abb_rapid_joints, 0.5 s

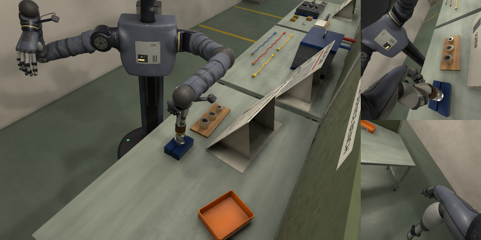R joints -3 71 61 126 90 -114 21, 319 -446 286, 0 0 -100, 100 0 0, 96, tips 15 -12 123, 21 106 124, 4 106 125, -13 107 122, -28 104 102. L joints 103 20 -103 59 132 -115 -132, 532 151 174, 0 0 -100, 100 8 0, 32, tips 15 -22 125, 24 -69 126, 7 -69 126, -10 -41 66, -21 -39 59. Torso joints 655. Base. Camera 1279 80 838, -75 7 -66, 5 100 5
T_ROB_R: MoveAbsJ [-2.8,71.4,61.3,125.6,89.7,-114.3,20.9], vmax, fine, tool0;
T_ROB_R: g_MoveTo 96.0;
T_ROB_R: Set_thumb [14.9,-11.9,123.1];
T_ROB_R: Set_index [21.1,105.6,124.2];
T_ROB_R: Set_middle [3.9,106.2,125.3];
T_ROB_R: Set_ring [-12.6,106.7,121.6];
T_ROB_R: Set_little [-28.2,104.4,102.2];
T_ROB_L: MoveAbsJ [102.9,19.8,-103.5,59.1,131.6,-115.4,-132.2], vmax, fine, tool0;
T_ROB_L: g_MoveTo 32.5;
T_ROB_L: Set_thumb [15.0,-21.7,124.7];
T_ROB_L: Set_index [23.7,-69.2,125.9];
T_ROB_L: Set_middle [6.6,-69.1,126.1];
T_ROB_L: Set_ring [-10.2,-40.7,65.5];
T_ROB_L: Set_little [-21.1,-39.4,59.4];
Set_torso [654.9];
Set_base [0.0,0.0,0.0];

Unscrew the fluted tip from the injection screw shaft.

T_ROB_R: MoveAbsJ [-2.7,71.4,61.3,125.7,89.7,-114.4,21.0], vmax, fine, tool0;
T_ROB_L: MoveAbsJ [102.8,22.1,-103.3,60.1,134.5,-111.5,-123.7], vmax, fine, tool0;
T_ROB_L: g_MoveTo 13.7;
T_ROB_L: Set_thumb [17.5,-50.4,115.5];
T_ROB_L: Set_index [21.7,-53.9,120.8];
T_ROB_L: Set_middle [5.6,-54.3,119.4];
T_ROB_L: Set_ring [-10.2,-40.7,60.8];
T_ROB_L: Set_little [-21.1,-39.3,56.4];
